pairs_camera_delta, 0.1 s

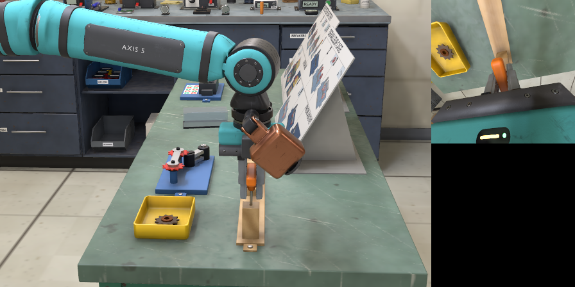R 63 84 1169, 1 94 33, 100 2 -7, 16. Camera 556, -1 -94 -33

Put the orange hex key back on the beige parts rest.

position x=+0 y=+2 z=+1 grip=+19
